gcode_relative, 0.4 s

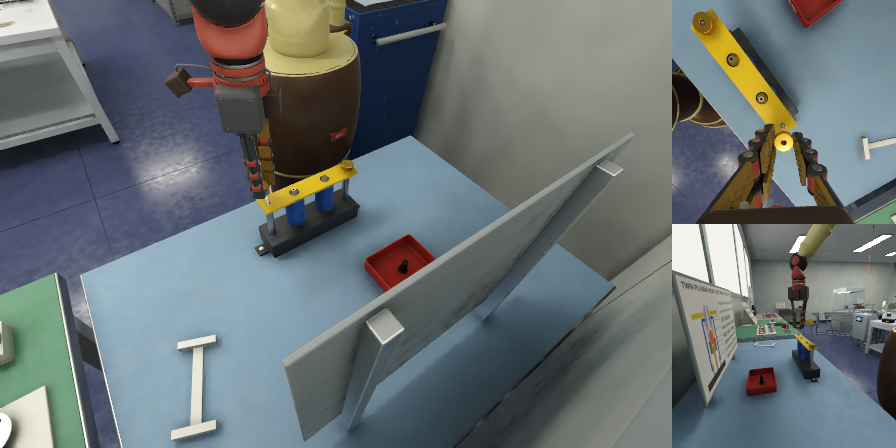R 408 -381 1000, -1 0 -100, 76 -65 0, 22. Camera 785 -570 1377, -46 45 -76, 67 74 4

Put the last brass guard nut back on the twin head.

G91 G1 X1.7 Y3.1 Z-11.2 A0.2 B-0.3 C0.7 S13.5
